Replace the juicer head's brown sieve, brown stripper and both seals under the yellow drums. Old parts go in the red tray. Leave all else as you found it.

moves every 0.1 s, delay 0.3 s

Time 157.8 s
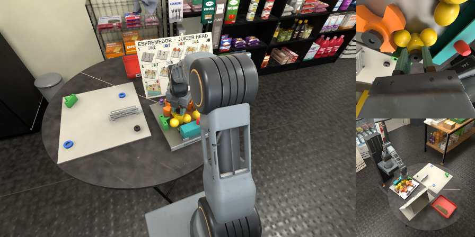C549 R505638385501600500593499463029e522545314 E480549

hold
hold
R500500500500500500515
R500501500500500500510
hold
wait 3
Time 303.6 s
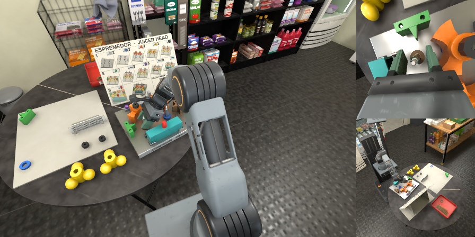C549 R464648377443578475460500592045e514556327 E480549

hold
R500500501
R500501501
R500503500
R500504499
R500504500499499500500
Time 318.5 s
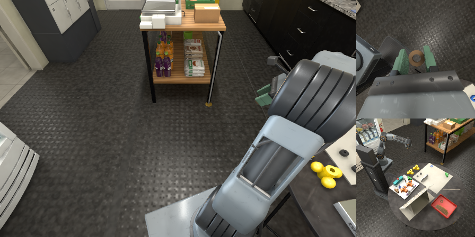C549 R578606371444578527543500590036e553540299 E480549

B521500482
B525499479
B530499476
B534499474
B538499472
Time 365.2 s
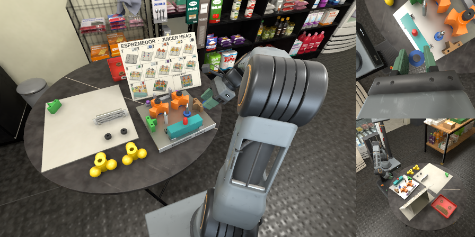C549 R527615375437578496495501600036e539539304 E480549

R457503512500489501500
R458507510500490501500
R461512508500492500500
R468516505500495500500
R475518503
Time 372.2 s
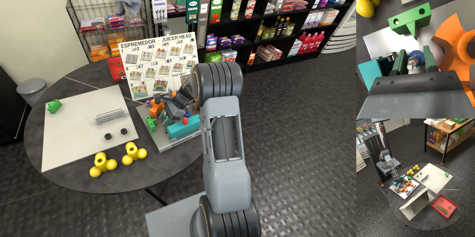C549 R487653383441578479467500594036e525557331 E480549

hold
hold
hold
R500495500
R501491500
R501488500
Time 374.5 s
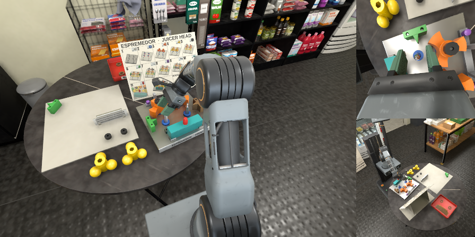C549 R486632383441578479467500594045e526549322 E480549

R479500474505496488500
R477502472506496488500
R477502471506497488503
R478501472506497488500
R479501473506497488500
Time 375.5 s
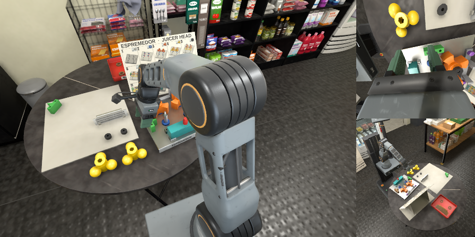C549 R468626360476596490458499591052e518539300 E480549

R487524485503499493500
R490526489503500495500
R492523490502500496500
R495518493501500497500
R497514496501500498500
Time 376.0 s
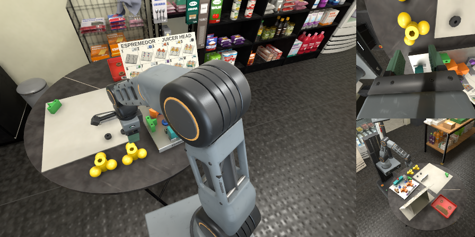C549 R459633348494600497454500589056e512539297 E480549

R499509497
R499506498
hold
hold
hold
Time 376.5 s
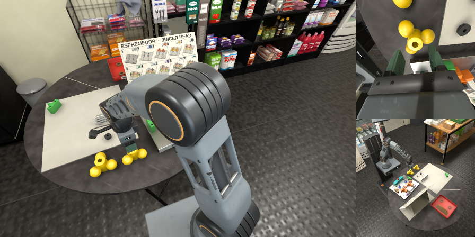C549 R457642345499600500454500589056e507541299 E480549

R500503500500500500503
R501508500500500500497
R501513501
R501516501501500500495
R501516501501500500505
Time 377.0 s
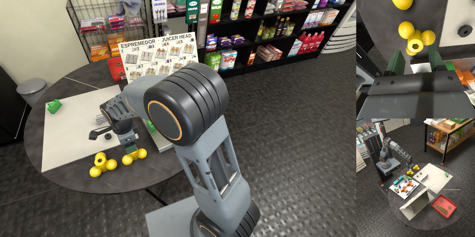C549 R456643345499600500454500589056e506542299 E480549

R501514500500500500490
R501511500
R500508499
R500505499
hold
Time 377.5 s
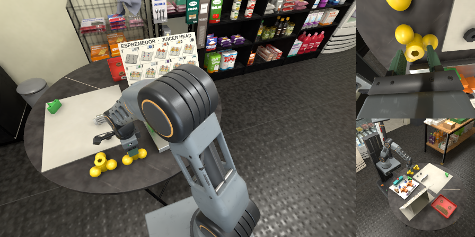C549 R457651345500600500454500589048e503544302 E480549

R500501500
R500500500500500500505
hold
hold
hold
R500500500500500500497
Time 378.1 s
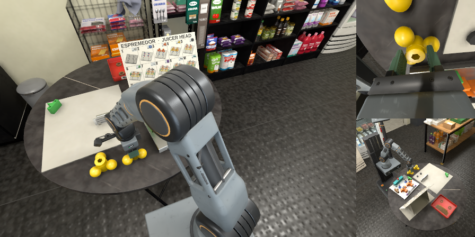C549 R457653345499600500454500589048e502545303 E480549

hold
hold
R500500500500500500460
R500500500500500500460
R500500500500500500460
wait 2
R500500500500500500460
R500500500500500500460
hold
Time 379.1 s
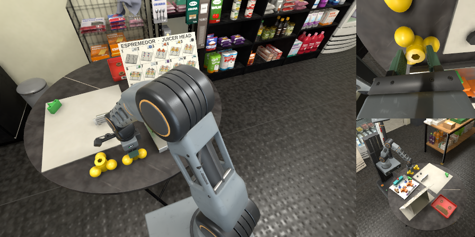C549 R457653345500600500454500589043e502545303 E480549

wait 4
R501491500
R502481500
R501467501
R500457501
R502454502
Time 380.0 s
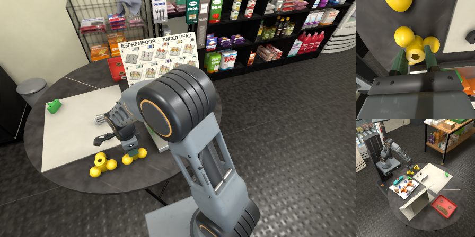C549 R457651345500600500454500589040e503544302 E480549

R505457505
R511462511
R518465517
R523468521
R525472523
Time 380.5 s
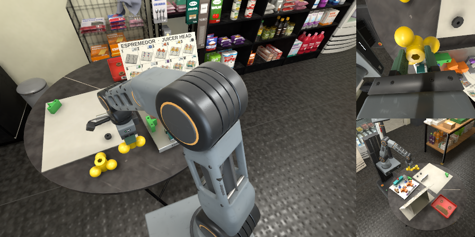C549 R459629347499600500454499589040e511539295 E480549

R527483527
R530493530
R532499531
R533501530
R533502531
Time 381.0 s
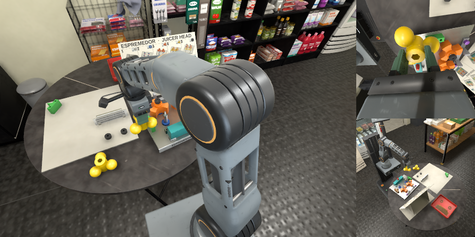C549 R472616359499600500454500589040e518537294 E480549

R533502531
R534500530
R534499530
R533499531
R533500532
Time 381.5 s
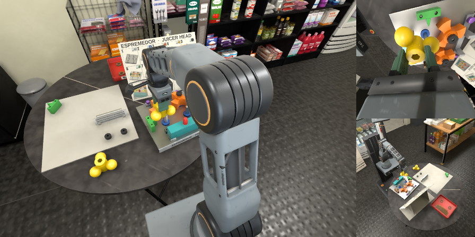C549 R489617375499600500454500589040e520538301 E480549

R534499532
R534499531
R528502525
R520505518
R511508510
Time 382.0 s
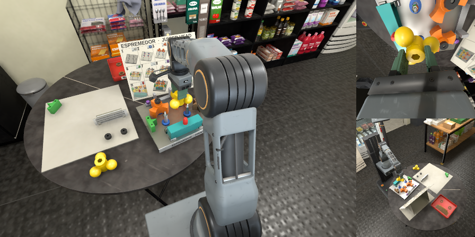C549 R508617391499600500454500589040e524542311 E480549

R505509505
R502509502
R501507501
hold
hold
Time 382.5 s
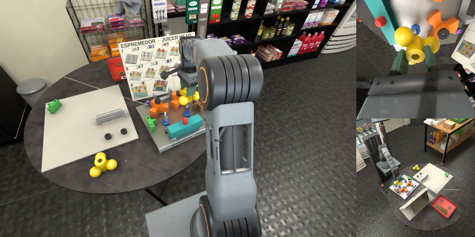C549 R515620398499600500454500589040e526546317 E480549

hold
R500502499
R500505499
R499508499
R499511499
R500511499
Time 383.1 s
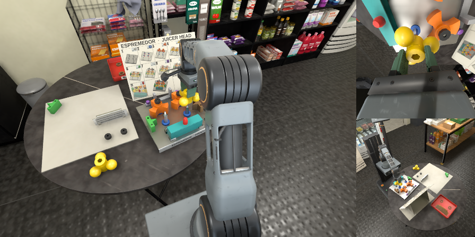C549 R516622398500600500454500589040e526546318 E480549

R500509499
R501507499
R501505499
R500503500
hold
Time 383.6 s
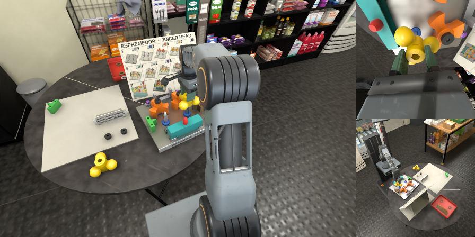C549 R515627398500600500454500589040e526547319 E480549

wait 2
R500500500
R501500501
R501501501
R500502501
R500503500
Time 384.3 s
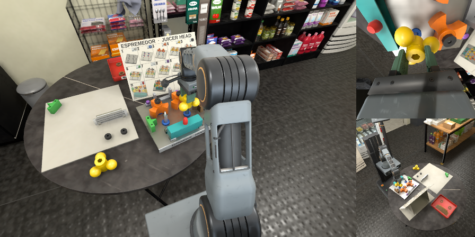C549 R515629398500600500454500589040e526547320 E480549

R500503500
R500502500
R500502500
R500502500
R500502500
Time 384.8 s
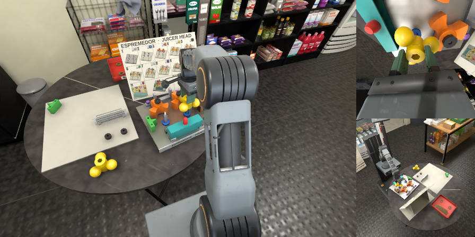C549 R516630398500600500454500589040e526548320 E480549

hold
hold
hold
R500503500
R500506499
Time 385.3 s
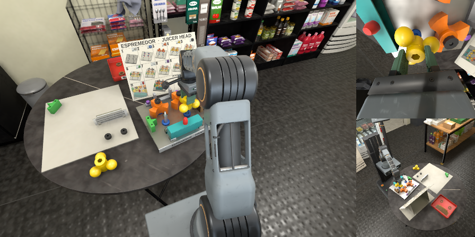C549 R516632398500600500454500589040e526548321 E480549

R500508499
R500508499
R500509500
R500509500
R500508501
R500508501
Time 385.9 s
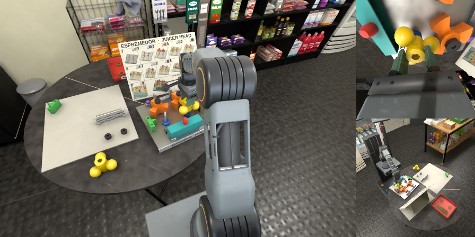C549 R516635398500600500454499589040e526549321 E480549

R500509500
R499509500
R499505500
R500501500
hold
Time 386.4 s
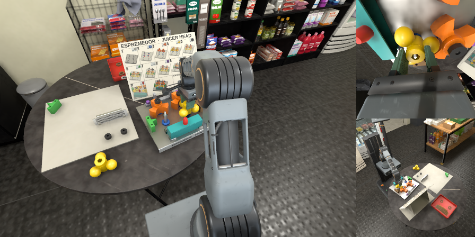C549 R516640398500600500454500589040e525550323 E480549

hold
R500500500
hold
R500502500
R500503500
R500503500
R500502500
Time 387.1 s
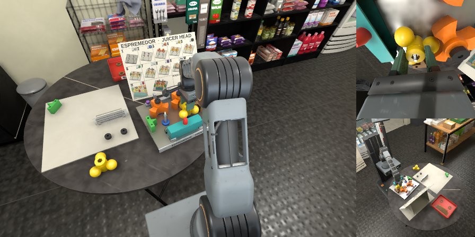C549 R516642398500600500454500589040e525551324 E480549

R500503500
hold
R500504500
hold
hold
R500502500
R500501500500500500514
R499501500500500500512
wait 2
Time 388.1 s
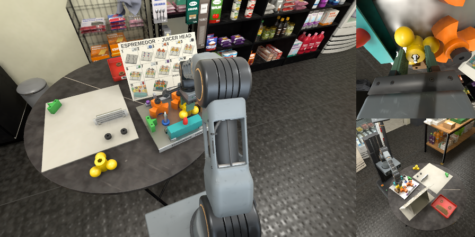C549 R516642398499600500454500589040e525551324 E480549

hold
hold
hold
hold
R501491500
R501480500
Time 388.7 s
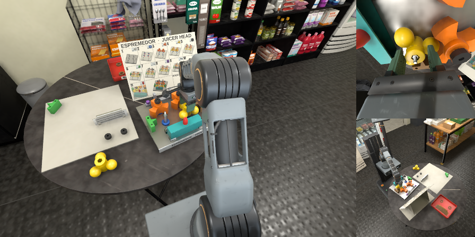C549 R515643398500600500454500589052e525551324 E480549

R499466499
R495460496500500500504
R483470488
R470486480
R463496474
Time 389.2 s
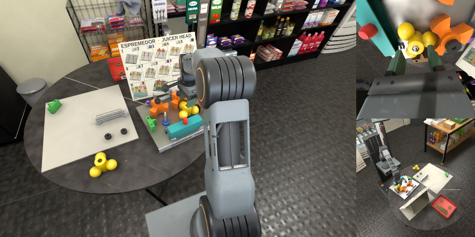C549 R515633397499600500454499589052e525549321 E480549

R461498471500500500505
R461498469
R460499469
R460500468
R460500468
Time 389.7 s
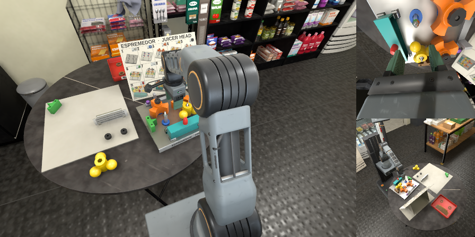C549 R498626386500600501454499589057e521543312 E480549

R460499468
R461499469500500500503
R460499469
R459501469
R460502470
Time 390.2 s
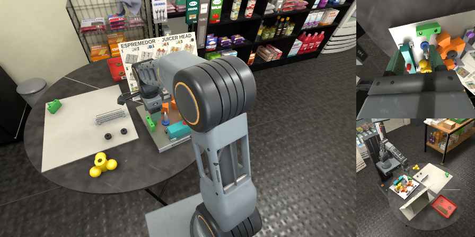C549 R477626369500600501454499589057e516540303 E480549

R461503472499500501503
R461505472499500501496
R460509472
R460510471
R461510471
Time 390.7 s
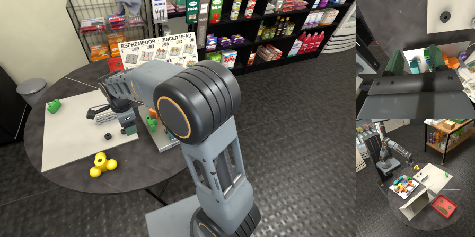C549 R456627353500600501454499589060e510540299 E480549

R462510470
R463512471
R471516477
R481519486
R491519494
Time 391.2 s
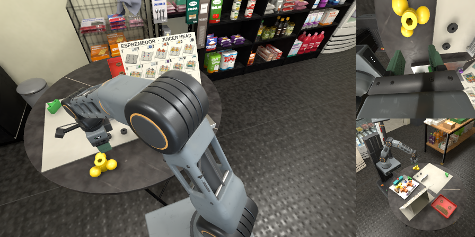C549 R435632338500600500454500589056e500544297 E480549

R497518498
R499513500
R499507501
hold
hold
